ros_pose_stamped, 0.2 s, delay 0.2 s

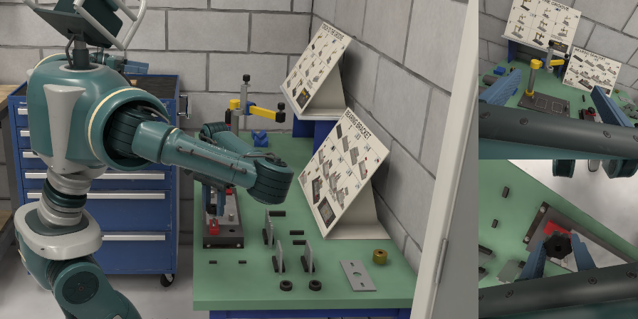R 309 -157 94, 0 -1 -100, -24 97 -1, 39. L 386 400 357, 87 -48 -12, -47 -88 8, 110. Base. Camera -418 -1258 750, 55 75 -36, 82 -58 4
right_pose: {position: {x: 0.3091, y: -0.1574, z: 0.0941}, orientation: {x: 0.121, y: -0.993, z: 0.003, w: 0.001}}
right_gripper: {position: 0.0391}
left_pose: {position: {x: 0.3861, y: 0.3996, z: 0.3574}, orientation: {x: 0.733, y: -0.157, z: 0.634, w: 0.191}}
left_gripper: {position: 0.1100}
base: {forward: 0.0000, left: 0.0000, turn_left: 0.000}

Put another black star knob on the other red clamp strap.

right_pose: {position: {x: 0.3102, y: -0.1612, z: 0.0921}, orientation: {x: 0.120, y: -0.993, z: -0.002, w: 0.001}}
right_gripper: {position: 0.0001}
left_pose: {position: {x: 0.3862, y: 0.3997, z: 0.3573}, orientation: {x: 0.733, y: -0.157, z: 0.634, w: 0.191}}
base: {forward: 0.0001, left: 0.0002, turn_left: 0.000}
